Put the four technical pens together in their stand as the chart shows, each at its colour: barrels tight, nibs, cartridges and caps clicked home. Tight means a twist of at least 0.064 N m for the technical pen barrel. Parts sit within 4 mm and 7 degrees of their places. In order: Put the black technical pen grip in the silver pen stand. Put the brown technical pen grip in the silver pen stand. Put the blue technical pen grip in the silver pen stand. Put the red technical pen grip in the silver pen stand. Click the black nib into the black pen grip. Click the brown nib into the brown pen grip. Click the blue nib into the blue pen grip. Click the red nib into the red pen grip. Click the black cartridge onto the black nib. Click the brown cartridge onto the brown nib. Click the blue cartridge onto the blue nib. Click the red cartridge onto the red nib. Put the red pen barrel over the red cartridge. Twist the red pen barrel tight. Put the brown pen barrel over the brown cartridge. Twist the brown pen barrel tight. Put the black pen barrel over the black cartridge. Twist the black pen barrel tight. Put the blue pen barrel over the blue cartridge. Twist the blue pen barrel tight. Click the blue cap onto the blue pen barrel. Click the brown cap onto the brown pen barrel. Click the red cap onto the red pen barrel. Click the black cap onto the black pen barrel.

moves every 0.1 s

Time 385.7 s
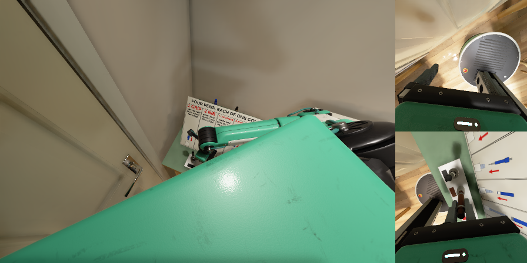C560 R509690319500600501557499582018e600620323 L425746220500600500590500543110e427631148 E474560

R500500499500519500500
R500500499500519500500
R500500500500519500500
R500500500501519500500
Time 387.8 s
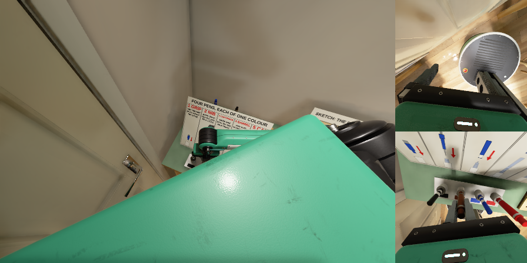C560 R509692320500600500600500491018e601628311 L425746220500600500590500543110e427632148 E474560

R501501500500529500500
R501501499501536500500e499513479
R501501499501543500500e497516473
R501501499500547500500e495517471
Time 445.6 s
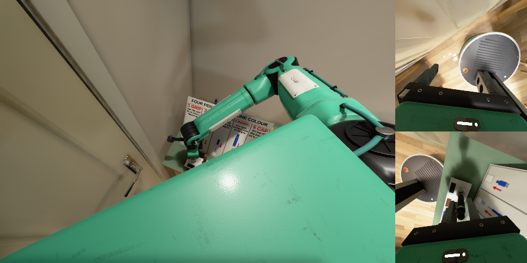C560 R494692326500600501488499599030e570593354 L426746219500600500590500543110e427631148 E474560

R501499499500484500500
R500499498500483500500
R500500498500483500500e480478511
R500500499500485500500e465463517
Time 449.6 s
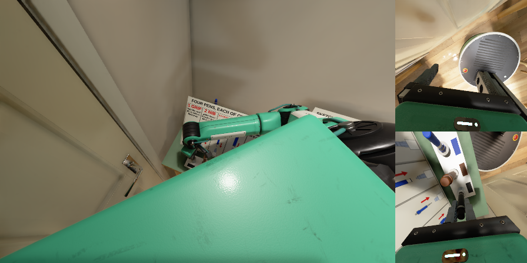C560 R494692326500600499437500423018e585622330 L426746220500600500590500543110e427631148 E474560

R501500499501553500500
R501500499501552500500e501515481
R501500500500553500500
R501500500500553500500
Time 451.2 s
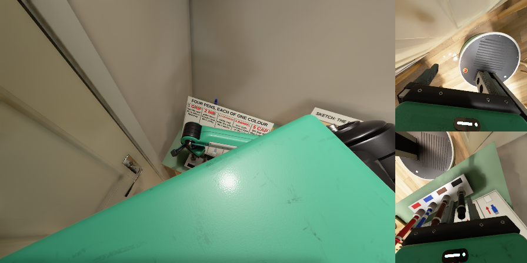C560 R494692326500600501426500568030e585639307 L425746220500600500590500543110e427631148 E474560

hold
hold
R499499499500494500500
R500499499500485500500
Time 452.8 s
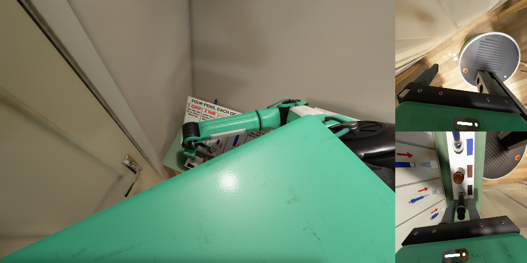C560 R494692326500600500481500402030e584619333 L425746220500600500590500543110e427631148 E474560

R500499499500447500500
R500499499500447500500
R500500500500448500500
R501500499500448499500
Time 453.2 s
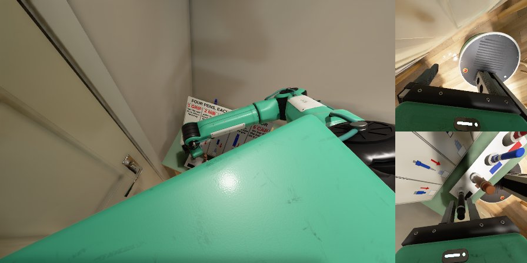C560 R494692326500600501554500416030e582612340 L425746219500600500590500543110e427631148 E474560

R501499499499448499500
R500499499499447500500e490480517
R500499499499448500500
R500499499500448500500
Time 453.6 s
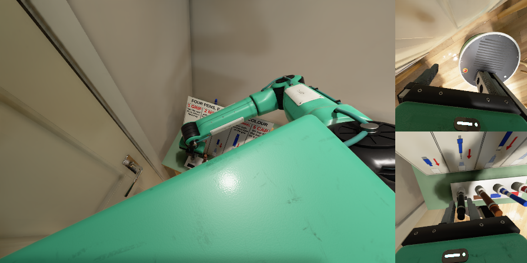C560 R494692326501600500597499477030e578605347 L425746219500600500590500543110e427631148 E474560

R501499499500447500500
R501499499500447500500
R500498500500447499500
R500498499500447499500
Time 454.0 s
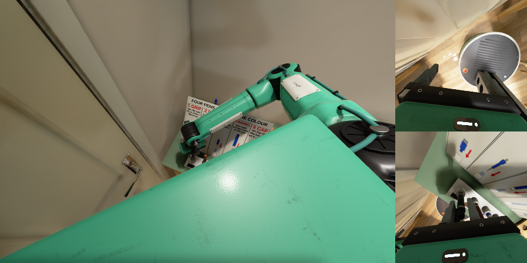C560 R494692326501600501586499552030e573597352 L425746219500600500590500543110e427631148 E474560

R500499499500448500500
R500499499499448500500
R501499500500448499500
R501499500500448499500
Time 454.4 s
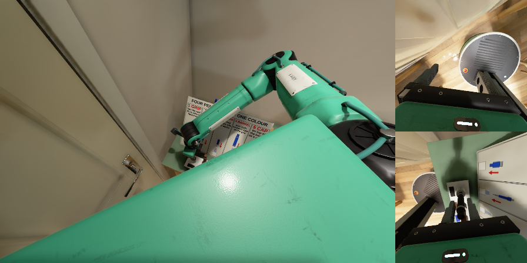C560 R494692326500600501527499596030e567590356 L425746219500600500590500543110e427631148 E474560

R501499499500450500500e481479510
R500499500500457500500
R500499499500466500500
R501499499500476499500
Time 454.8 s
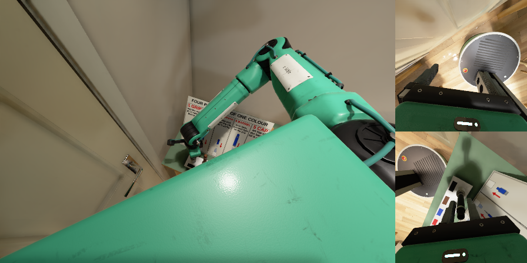C560 R494692326500600501469499595030e561582360 L426745219500600500590500543110e427631147 E474560

R501499499500486500500
R501499499500494500500
hold
hold
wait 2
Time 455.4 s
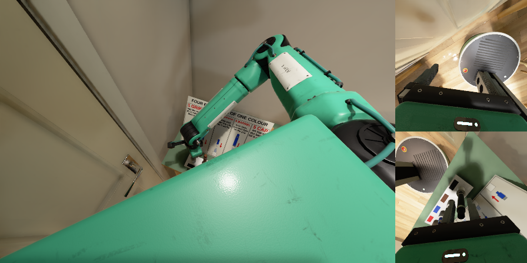C560 R494692326500600501461499592030e559580360 L426745219500600500590500543110e427631148 E474560

R500500499500500500471
hold
hold
R500499499
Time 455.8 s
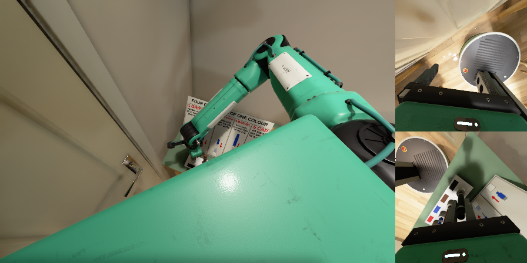C560 R494692326500600501461499592017e559580360 L426745219500600500590500543110e427631148 E474560

R500499499500506500500
R500499499500515500500
R500499499500525501500
R501500499500534501500
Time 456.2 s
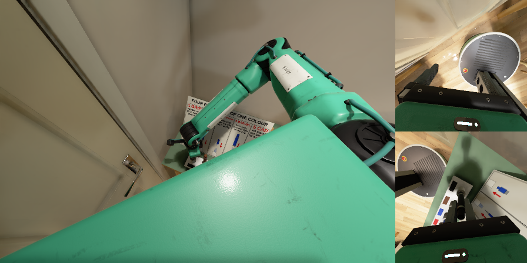C560 R494692326501600501475499597017e561583359 L426745219500600500590500543110e427631147 E474560

R501500499500542501500
R500500499500549501500
R500500499500552500500
R500500500500553500500
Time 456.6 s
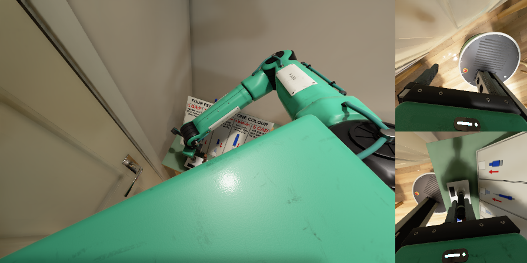C560 R494692326501600501546499589017e568591356 L425745219500600500590500543110e427631148 E474560

R501500500500553501500
R501500500501553501500
R501500500501553501500
R500500500501553500500
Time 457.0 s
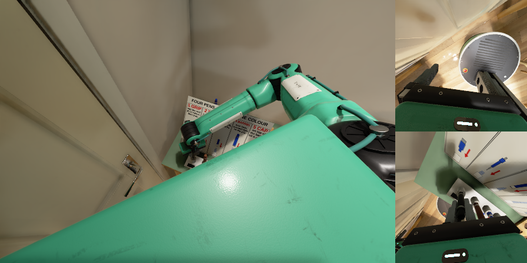C560 R494692326501600500595499531017e574599351 L425745220500600500590500543110e427631148 E474560

R500500500501553500500
R501500500501553500500
R501500500501553501500
R501499500501553500500e508514487
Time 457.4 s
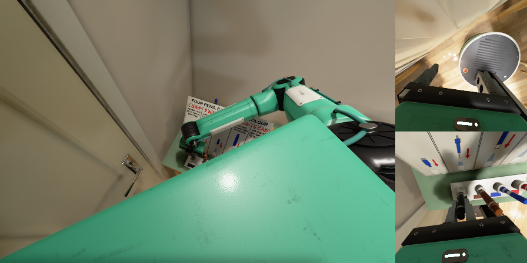C560 R494692326501600500590499456017e579606345 L426745220500600500590500543110e427631148 E474560

R500499499501553500500e507514487
R500500499501553500500e507516486
R501500499501553500500
R501500499500553500500
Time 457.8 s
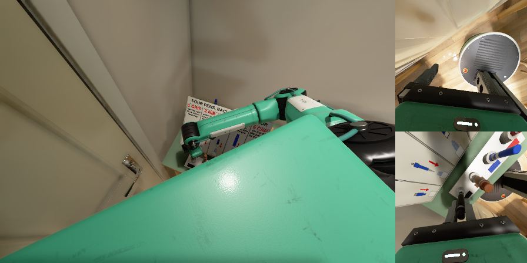C560 R494692326501600500534500406017e582613339 L425746220500600500590500543110e427631148 E474560

R501500499500553500500
R501500499501553500500
R501500499501553500500
R501500499500553500500
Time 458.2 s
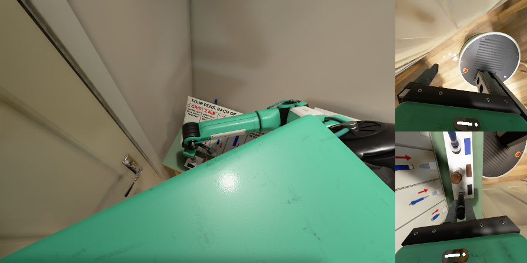C560 R494692326500600500458500409017e585621332 L426746220500600500590500543110e427631148 E474560

R501499499500553500500
R501499499500553500500
R501499499500553500500
R501500499500553500500
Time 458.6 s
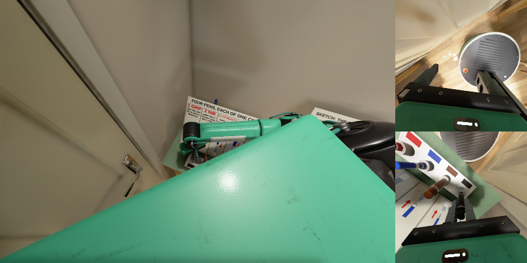C560 R494692326499600500406499465017e586628323 L425746219500600500590500543110e427631148 E474560

R500500499500553499500
R500500499500553499500
R501500499500550500500
R501500499501544500500
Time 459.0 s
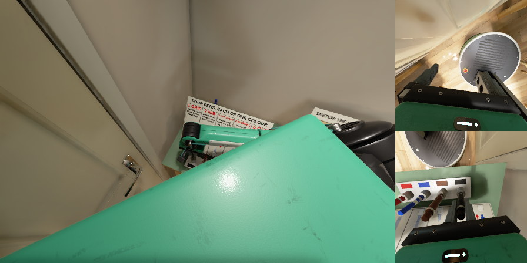C560 R494692326500600500408500538017e586636312 L425746220500600500590500543110e427631148 E474560

R501500499500534500500
R501500500500524500500
R501500500500514500500e498503496
R501499499500506499500
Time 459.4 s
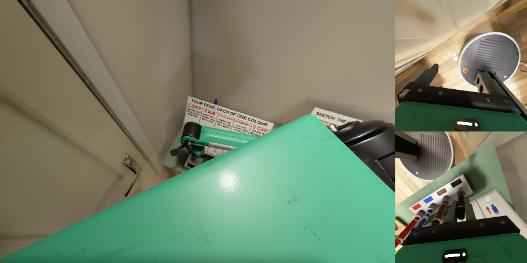C560 R494692326500600500429499570017e585639307 L425746220500600500590500543110e427631148 E474560

hold
hold
R501499499500500500514
R501499499500500500512
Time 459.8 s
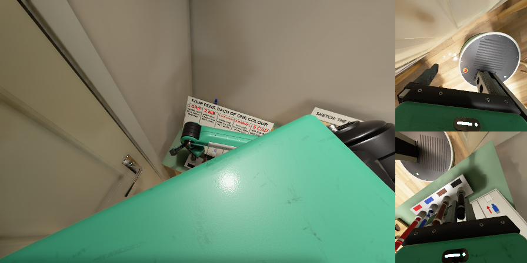C560 R494692326500600500430500571023e585639307 L426746220500600500590500543110e427631148 E474560

hold
hold
R500500500500498500500
R500500500500490500500
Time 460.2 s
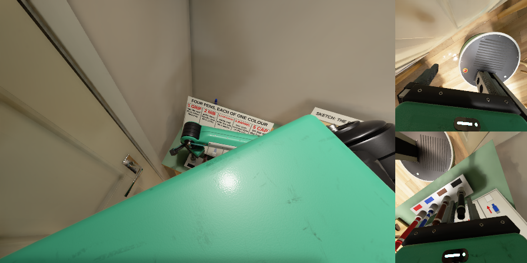C560 R494692326500600500429500571029e584639307 L425746220500600500590500543110e427631148 E474560

R500499500501480500500
R501499499500469500500
R501499499500462500500
R501499499500454500500
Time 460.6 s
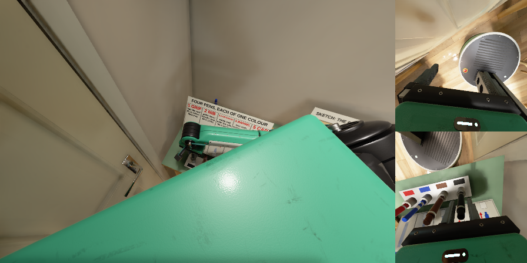C560 R494692326500600501407500536029e585635313 L425746220500600500590500543110e427631148 E474560

R500499499500450500500
R500499499499448500500
R500499499499447500500
R501499499500446500500
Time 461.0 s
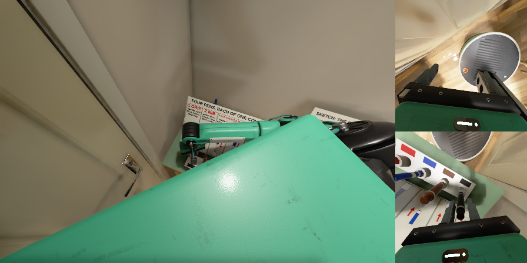C560 R494692326500600500404500472029e586628324 L425746220500600500590500543110e427631148 E474560

R501499500500447500500
R500499499500447500500
R500499499499448500500
R501499499499448500500
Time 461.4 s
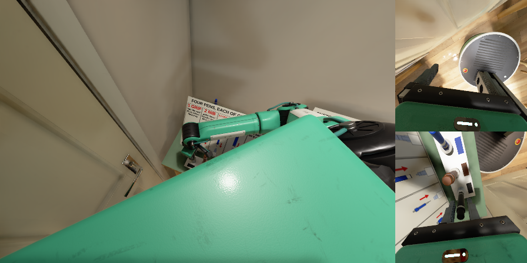C560 R494692326500600500459500409029e584620332 L425746220500600500590500543110e427631148 E474560

R501499499500447500500
R501499499500447500500
R500499499499447500500
R500499500499447499500
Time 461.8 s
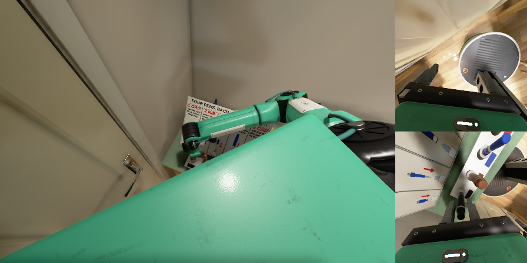C560 R494692326500600500535500406029e582613339 L425746220500600500590500543110e427631148 E474560

R500499499500447500500
R500499499500447500500
R501499499500447500500e490480516
R500499499500447500500
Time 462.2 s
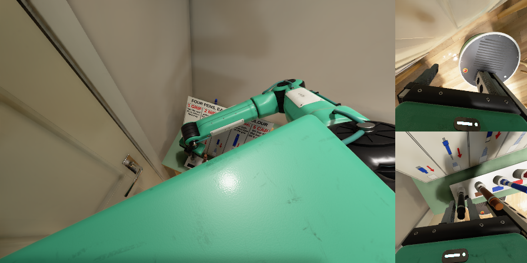C560 R494692326501600501590500457029e578606346 L425746219500600500590500543110e427631148 E474560

R500499499500447500500
R500499499499447499500
R501499500499447499500
R500499500500447500500
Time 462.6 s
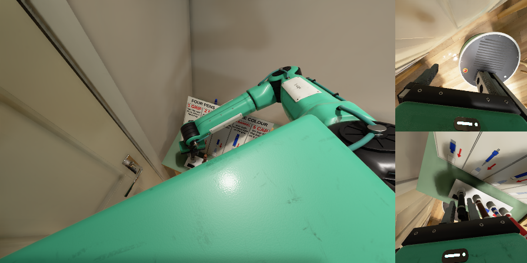C560 R493692326501600500597499523029e574598351 L425746219500600500590500543110e427631148 E474560

R500500500500447500500
R500499499500446499500
R501499499500447499500
R501499499500448500500
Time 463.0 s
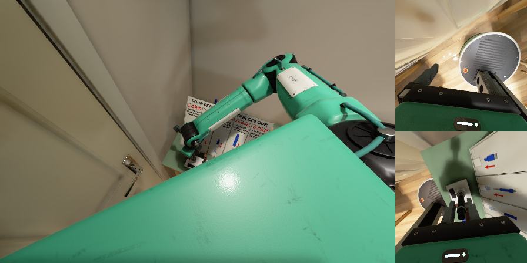C560 R494692326501600501545499589029e568591356 L426746219500600500590500543110e427631148 E474560

R501499499500448500500
R501499499500453499500
R501499499500460499500e482482507
R500499499499471500500e486486505
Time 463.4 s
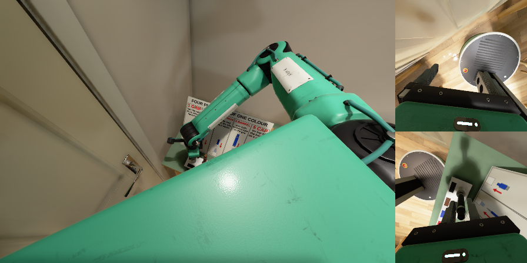C560 R494693326500600501478499598029e561583359 L425746219500600500590500543110e427631148 E474560

R500499499500481500500
R501499499500491500500
R501499499500497500500
R501500499
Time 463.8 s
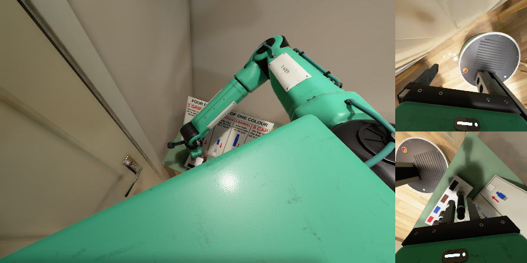C560 R494692326500600501461499592029e559581360 L426746219500600500590500543110e427631148 E474560

hold
hold
hold
R501499499500500500471
hold
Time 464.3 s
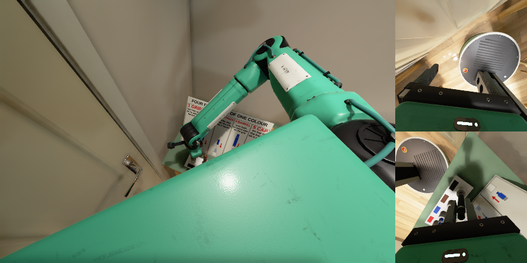C560 R494693326500600501461499592018e559581360 L426746219500600500590500543110e427631148 E474560

hold
hold
R501499500500505500500
R501499500500515500500
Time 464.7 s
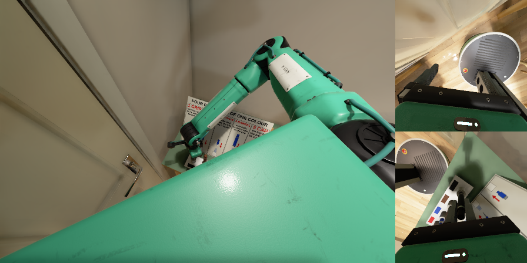C560 R494693326500600500466500594017e559581360 L426746219500600500590500543110e427631148 E474560

R501499499500526500500
R501499499501536500500
R501499499501544500500
R501499499500550500500
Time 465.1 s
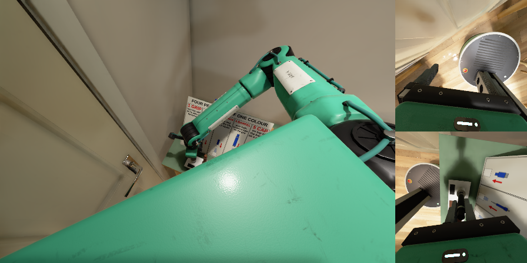C560 R494692326500600501521499598017e565587358 L426746219500600500590500543110e427631148 E474560

R501500500500554500500
R501500500500555500500
R501500499500555500500
R501500499501555500500
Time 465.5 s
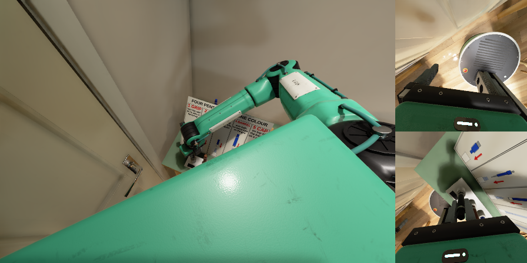C560 R494692326501600500579499561017e572596353 L426746219500600500590500543110e427631148 E474560

R501500499501554500500
R501500499500554500500
R501500500500549500500
R501500499500541500500
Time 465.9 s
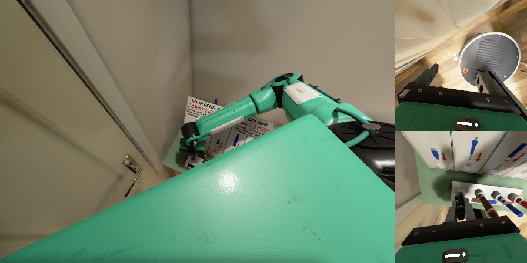C560 R494693326501600500599499489017e577603348 L426746219500600500590500543110e427631148 E474560

R501500499501533500500
R500500499501530500500e503508495
R500500500500530500500
R500499500500530500500
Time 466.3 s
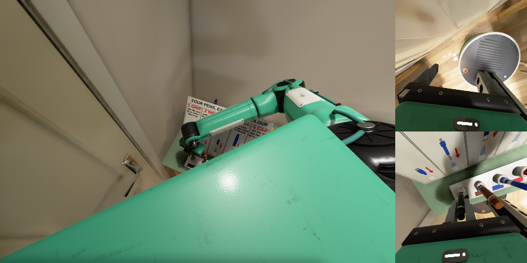C560 R494692326501600500580499441017e579607345 L426746220500600500590500543110e427631148 E474560

R501499500500530500500
R501499500501530500500
R501500499501530500500
R501500499501530500500
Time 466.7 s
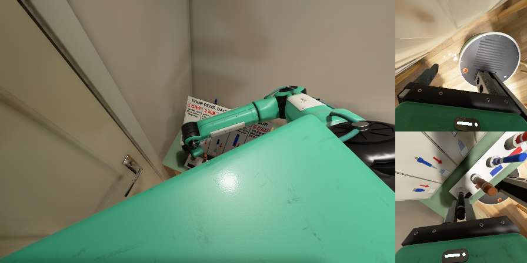C560 R494692326501600500547500412017e581611341 L425746220500600500590500543110e427631148 E474560

R501500499500530500500
R501499499500530500500
R501499499500529500500
R501500499500530500500
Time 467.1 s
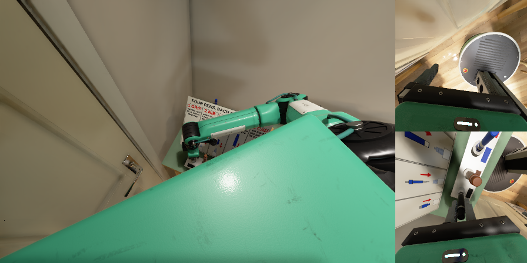C560 R494692326500600500506500400017e583615337 L426746219500600500590500543110e427631148 E474560

R501500499500526500500
R501499499500499500500
hold
hold
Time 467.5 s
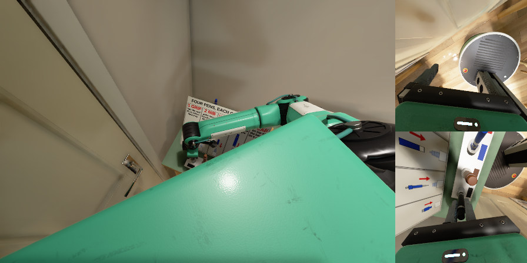C560 R494692326500600500501500400017e584616336 L425746219500600500590500543110e427631148 E474560

hold
hold
R500499499500502500500
R500499499500505500500
R500499500500507500500
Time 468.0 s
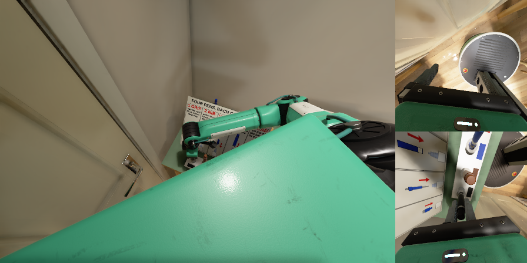C560 R494692326500600500497500400017e584617336 L425746219500600500590500543110e427631148 E474560

R500500499500507500500
R500500499500506500500
R500500499500506500500
R500500499500506500500
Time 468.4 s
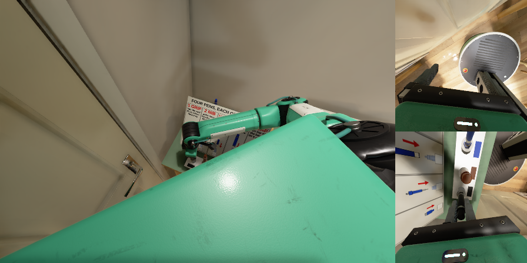C560 R494692326500600499488499401017e584618335 L425746220500600500590500543110e427631148 E474560

R501499499500498500500
hold
R501499499500498500500
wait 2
R500499499500500500516
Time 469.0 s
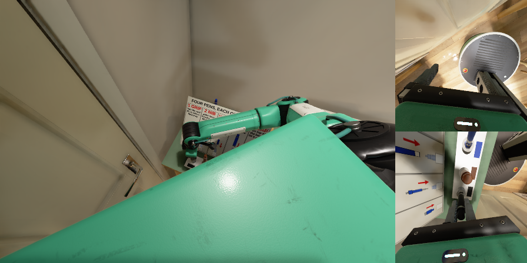C560 R494692326500600500490500400017e584617335 L425746219500600500590500543110e427631148 E474560

hold
R500499500
hold
R501498500
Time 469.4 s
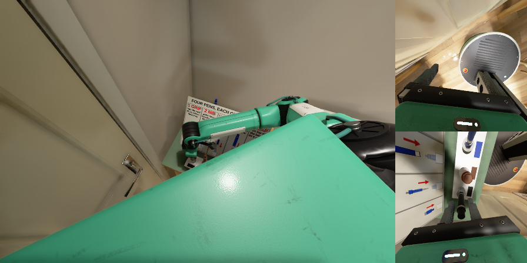C560 R494692326500600499490499400033e584617335 L425746219500600500590500543110e427631148 E474560

R500493499
R500486499
R500477499
R501468501
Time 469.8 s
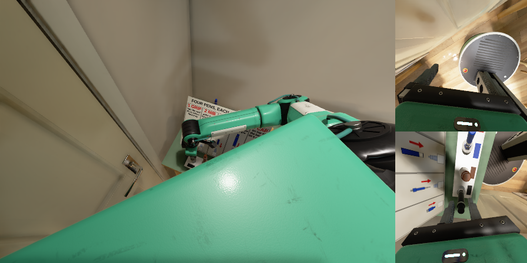C560 R494687326500600500490500400033e584616336 L425746219500600500590500543110e427631148 E474560

R503459506500497500500
R506454513500494500503
R510455524500489500500
R513460533500485499495
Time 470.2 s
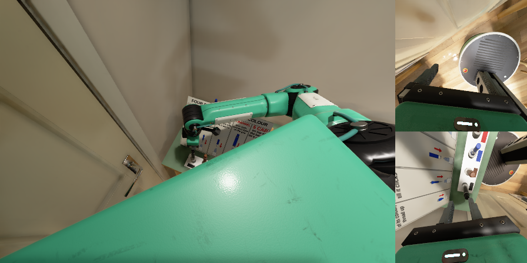C560 R496669332500600500499500400036e588607342 L425746220500600500590500543110e427631148 E474560

R516464537500484499500
R517467536500484500500
R516469536500483500500
R515472536500482499500
